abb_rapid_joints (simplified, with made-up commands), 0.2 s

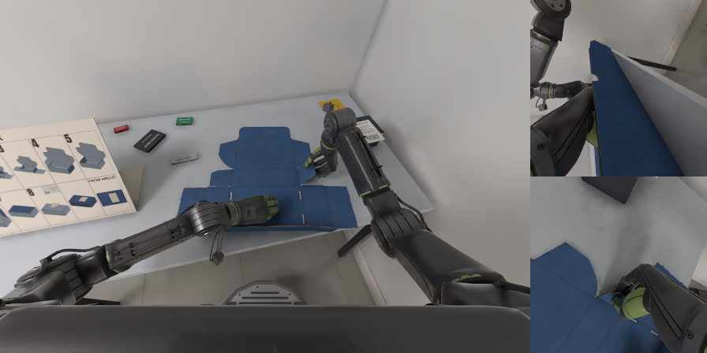R joints 38 14 -24 79 27 -107 110, 534 -155 845, 1 62 -79, 4 -79 -62, 0, tips 17 41 122, 22 52 125, 4 53 124, -12 53 121, -27 52 109. L joints 22 38 -63 118 22 -44 -30, 382 27 814, 58 -2 -81, 0 100 -3, 96, tips 13 11 122, 21 -108 123, 5 -106 125, -13 -107 122, -28 -104 102. Torso joints 460. Base. Head 0 55. Camera 94 0 1417, 57 0 -82, 0 -100 0
T_ROB_R: MoveAbsJ [38.0,14.0,-24.3,78.8,27.3,-106.8,110.1], v10, fine, tool0;
T_ROB_R: g_MoveTo 0.0;
T_ROB_R: Set_thumb [16.7,40.7,121.9];
T_ROB_R: Set_index [22.2,52.5,124.9];
T_ROB_R: Set_middle [3.8,52.8,124.4];
T_ROB_R: Set_ring [-11.9,53.1,120.9];
T_ROB_R: Set_little [-27.4,52.0,109.1];
T_ROB_L: MoveAbsJ [22.1,37.6,-62.7,118.3,22.5,-43.9,-30.4], v10, fine, tool0;
T_ROB_L: g_MoveTo 96.0;
T_ROB_L: Set_thumb [13.0,11.1,122.2];
T_ROB_L: Set_index [21.4,-107.6,123.4];
T_ROB_L: Set_middle [4.5,-105.8,125.4];
T_ROB_L: Set_ring [-12.7,-107.2,121.9];
T_ROB_L: Set_little [-27.8,-104.2,102.3];
Set_torso [459.5];
Set_base [0.0,0.0,0.0];
Set_head [0.0,55.1];

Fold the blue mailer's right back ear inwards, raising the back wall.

T_ROB_R: MoveAbsJ [35.2,15.5,-24.3,84.8,26.7,-105.5,110.1], v150, fine, tool0;
T_ROB_R: Set_thumb [20.4,72.6,104.0];
T_ROB_R: Set_index [18.9,32.7,114.6];
T_ROB_R: Set_middle [4.6,43.3,119.7];
T_ROB_R: Set_ring [-12.0,50.6,119.9];
T_ROB_R: Set_little [-26.8,50.5,108.6];
T_ROB_L: MoveAbsJ [21.8,37.7,-62.8,117.6,23.0,-42.8,-30.5], v20, fine, tool0;
T_ROB_L: Set_thumb [19.3,8.2,123.1];
T_ROB_L: Set_index [22.4,-111.6,121.4];
T_ROB_L: Set_middle [4.6,-105.9,125.4];
T_ROB_L: Set_ring [-12.6,-106.7,121.9];
T_ROB_L: Set_little [-27.8,-104.0,102.1];
Set_base [-0.1,0.0,0.0];
